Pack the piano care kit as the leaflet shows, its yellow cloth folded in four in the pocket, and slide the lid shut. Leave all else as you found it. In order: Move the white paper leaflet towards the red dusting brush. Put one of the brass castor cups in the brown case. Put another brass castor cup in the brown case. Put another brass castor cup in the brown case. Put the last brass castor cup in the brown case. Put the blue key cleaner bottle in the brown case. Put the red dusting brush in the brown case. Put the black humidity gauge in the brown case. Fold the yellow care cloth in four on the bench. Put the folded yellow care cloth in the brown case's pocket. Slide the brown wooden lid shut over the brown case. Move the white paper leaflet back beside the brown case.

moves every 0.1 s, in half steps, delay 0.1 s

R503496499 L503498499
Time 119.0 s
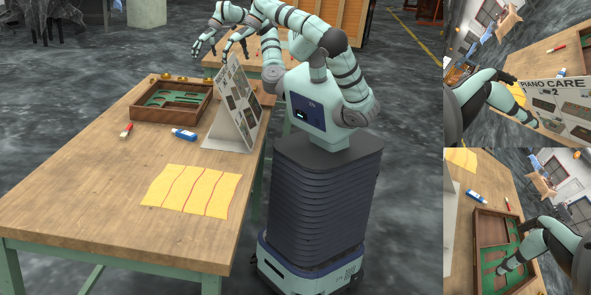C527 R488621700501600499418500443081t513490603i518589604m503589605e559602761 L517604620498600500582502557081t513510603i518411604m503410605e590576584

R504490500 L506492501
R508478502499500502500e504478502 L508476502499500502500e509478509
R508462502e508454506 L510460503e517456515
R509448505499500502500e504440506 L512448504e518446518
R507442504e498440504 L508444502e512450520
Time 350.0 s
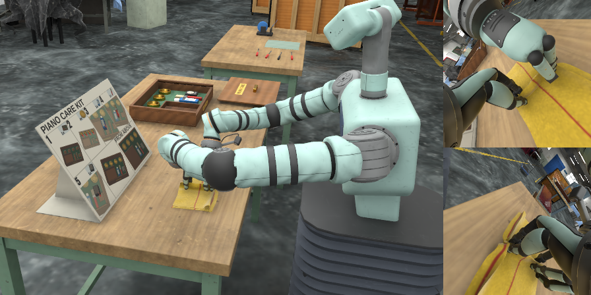C527 R500679530501600500482500402001t512529606i517541605m504543606e552648604 L480681534501600501482501402000t513471605i518458605m503459605e506617450

R502490501 L500490500
R502482501 L500482500
R503476499 L503474499
R504470497498500499500 L504470497
R503466499 L504468497501498498500
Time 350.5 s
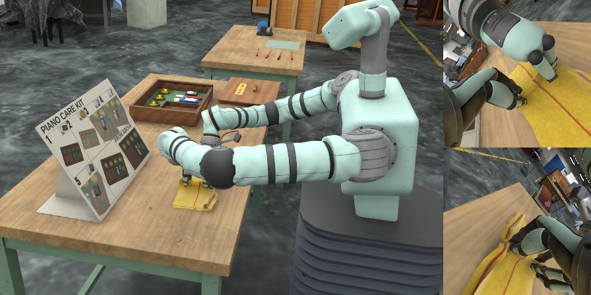C527 R500676530501600500482500402000t512530605i517541605m504543606e551646605 L479678534501600501482501402000t513471605i518458605m503459605e505615450

R502466501 L501466498
R503468499 L498466499
R503470499 L500470500502500501500
R503472499 L503474499
R504480497 L503478499
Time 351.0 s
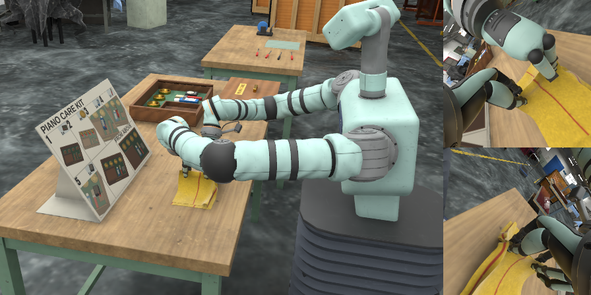C527 R500668530502600499482500402000t512530605i517541605m504543606e549641606 L479670534501600502483502401000t513471605i518458605m503459605e505611448

R504486497 L502484501
R503490499
hold
L501498498
hold
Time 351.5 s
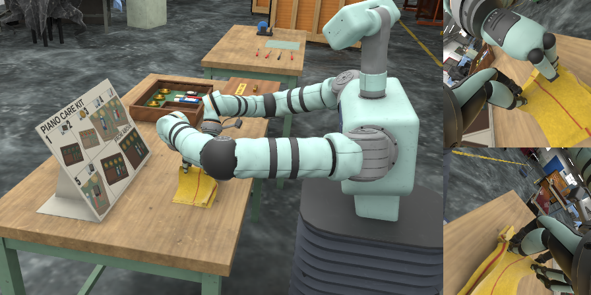C527 R500665530502600499482500402000t512530605i517541605m504543606e548639606 L479667534501600502483502401000t513471605i518458605m503459605e505609448

hold
hold
R502490501 L503488499
R502480501 L503480499
R502470501 L503470499
R502462501 L503464499
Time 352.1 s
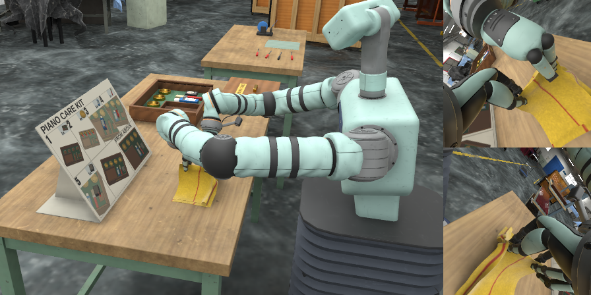C527 R500662530502600499482500402000t512530605i517541605m504543606e547638606 L479665534501600502483502401000t513471605i518458605m503459605e505608448

R504456502 L503458499
R504454502 L504454502
R503452499 L504452500
R503454499 L504452497
R501454498 L504448497501500498500
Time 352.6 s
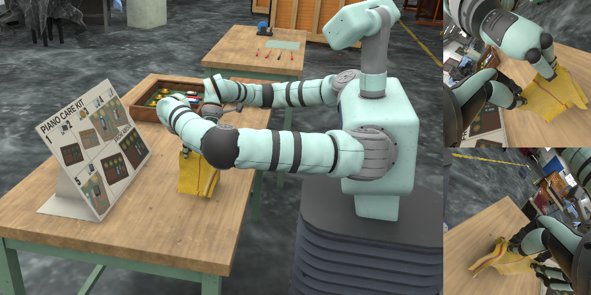C527 R500650531502600499482500402000t512530605i517541605m504543606e545631607 L479653534501600502483502401000t513471605i518458605m503459605e505602447

R501452498 L504448497
R501450498 L503450499
R500452500e491480495 L502450501
R502452501 L503450499
R503454499 L504452497
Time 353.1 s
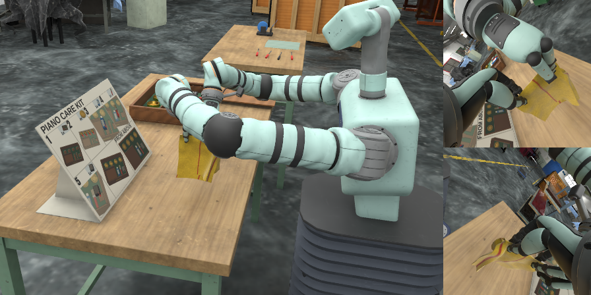C527 R500638531502600499482500402000t512530605i517541605m504543606e542623607 L480640534502600502483503401000t513471605i518458605m503459605e506595447

R503456499497502501500 L502456496
R503460499 L501460498
R502468501500500500500 L503468499
R500478500 L503478499
R501488498 L503488499
